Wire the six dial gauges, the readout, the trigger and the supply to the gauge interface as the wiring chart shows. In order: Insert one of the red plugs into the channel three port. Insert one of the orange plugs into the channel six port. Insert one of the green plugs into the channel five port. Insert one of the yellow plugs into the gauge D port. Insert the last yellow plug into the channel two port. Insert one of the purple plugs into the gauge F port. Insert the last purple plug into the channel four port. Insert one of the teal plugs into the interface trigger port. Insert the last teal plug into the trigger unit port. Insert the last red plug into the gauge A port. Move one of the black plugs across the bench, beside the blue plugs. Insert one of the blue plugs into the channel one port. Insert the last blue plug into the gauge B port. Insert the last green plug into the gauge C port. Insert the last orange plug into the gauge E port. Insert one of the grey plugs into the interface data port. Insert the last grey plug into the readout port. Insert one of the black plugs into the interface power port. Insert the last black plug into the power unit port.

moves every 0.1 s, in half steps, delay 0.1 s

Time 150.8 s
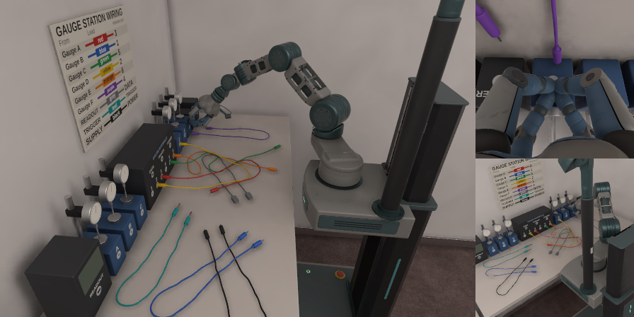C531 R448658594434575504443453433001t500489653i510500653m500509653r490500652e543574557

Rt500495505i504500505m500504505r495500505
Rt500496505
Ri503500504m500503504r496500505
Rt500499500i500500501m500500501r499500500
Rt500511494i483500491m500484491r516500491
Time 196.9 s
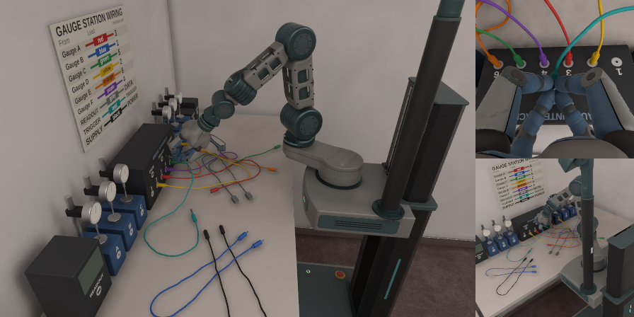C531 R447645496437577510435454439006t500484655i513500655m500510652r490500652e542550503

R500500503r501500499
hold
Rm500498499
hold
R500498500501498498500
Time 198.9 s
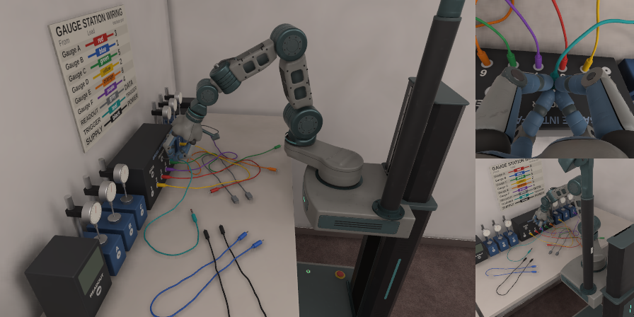C531 R443644496451587497439464429008t500484656i514500654m500511653r489500653e537551507

R487498500
R489500501
R492500501
Rt500505498i493500497m500497498r504500498
R497500500t500506497i491500495m500494497r506500497
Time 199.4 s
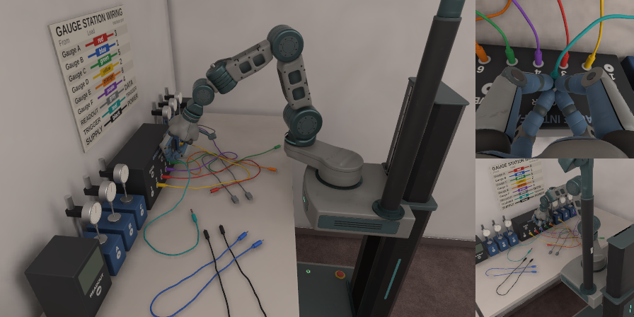C531 R441644497452587497439464429008t500484656i514500654m500511653r489500653e535552506

Rt500504498i495500497m500498499r502500499
R499500502t500505497i492500496m500496498r504500498
Rt500504498i495500497m500498499r502500499
Rt500503499i496500498m500499500r501500500
R500500500t500499500i502500500m500505502r495500502
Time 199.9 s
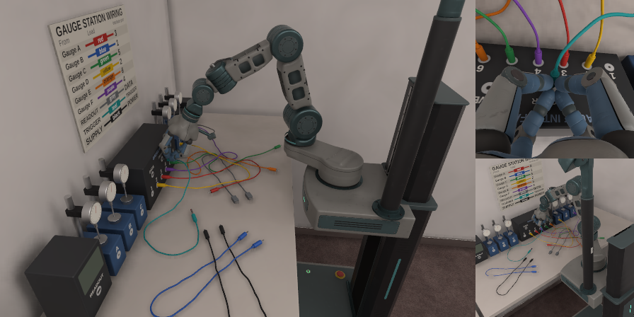C531 R440644497452587497439464429008t500484655i514500654m500511653r489500653e535552506

Rt500494502i508500503m500510504r490500504
Rt500492502i510500503m500512504r489500504
hold
Rm500505501r495500501
hold
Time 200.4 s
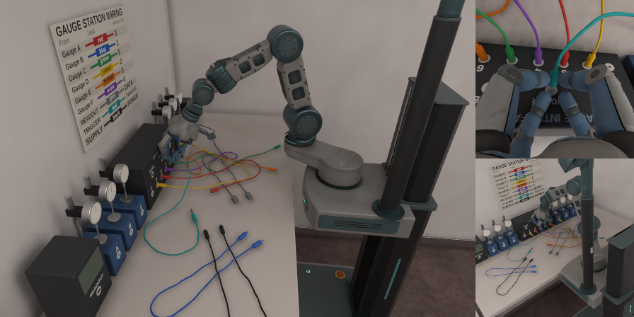C531 R440644497451587497439464429025t500477657i522500657m500522657r479500657e535552506

R501498498
R503498497
R504500498499502504500
R510504498500506518500
R520508498502514541500
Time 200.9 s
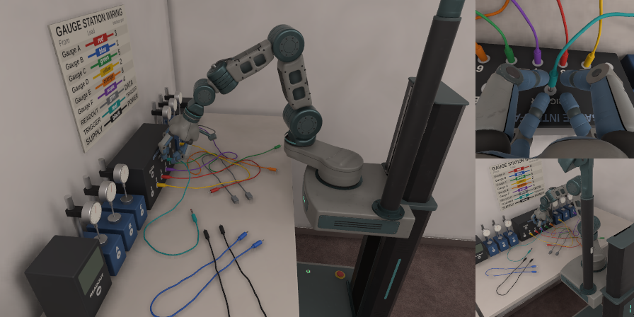C531 R441644496447585498440461430028t500476658i524500657m500524657r476500657e537551506

R527508499504518555500
R528508497504516555500
R520504498504510539500e494504479
R508502499502504520500
R503500503
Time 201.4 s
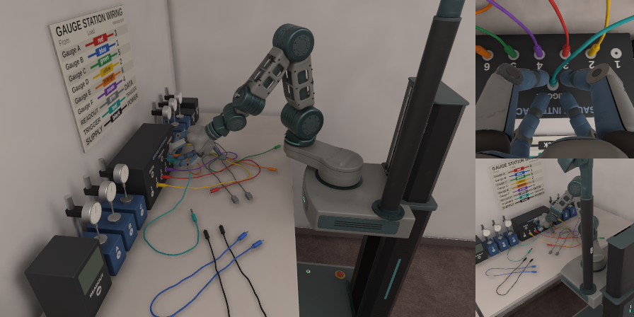C531 R446645496419559507451441435028t500476658i524500657m500524657r476500657e540551502

hold
hold
R501500498t500511500i489500500m500489500r511500500
Rt500506497i491500496m500491496r509500496
Rt500504500i496500500m500496500r504500500
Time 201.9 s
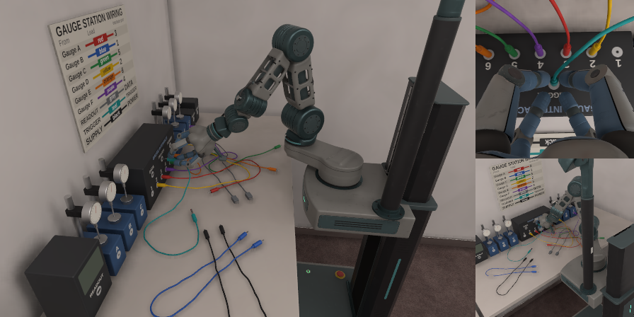C531 R446645496419559507451441435015t500483657i517500657m500517657r483500657e540551502

Rt500504500i496500500m500496500r504500500
Rt500502501i499500502m500499502r501500502
Rt500504500i497500501m500497501r503500501
Rt500504498i494500497m500494497r506500497
Rt500512494i483500491m500484491r517500491
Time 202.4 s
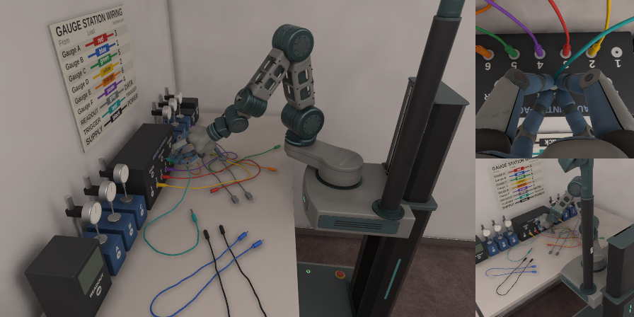C531 R446645496419559507451441435009t500486657i514500657m500513657r487500657e540551502

hold
Ri486500493m500488494r512500494
R493500502i486500493m500489494r511500494
R485500503i486500492
R476498504t500510495i485500491m500487492r513500492
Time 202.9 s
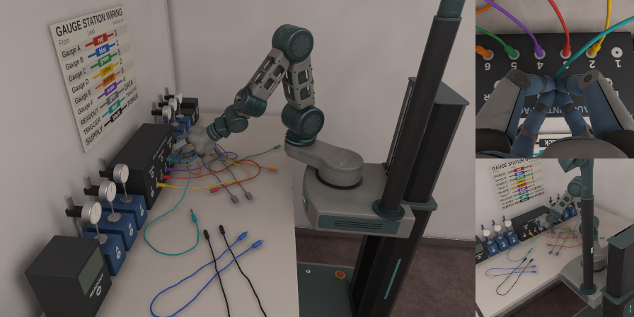C531 R445645496420559507451441435003t500487656i512500656m500510655r490500655e539551502

R468498504i486500492m500488493r512500493
R465500505
R461496504t500506497i491500495m500493496r507500496e482512503
R463498503t500507497i489500495m500492496r508500496
R479500503t500508496i488500494m500491495r509500495
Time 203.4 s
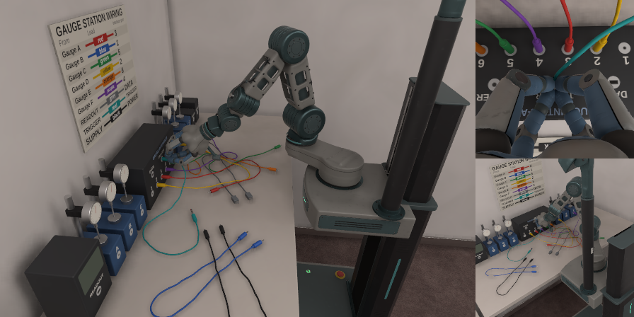C531 R440645497420560508450442435003t500488656i512500656m500510655r490500655e537552502

Rt500505498i493500497m500496498r504500498
Rt500504499i494500498m500497499r503500499
R482500500
hold
R480500502
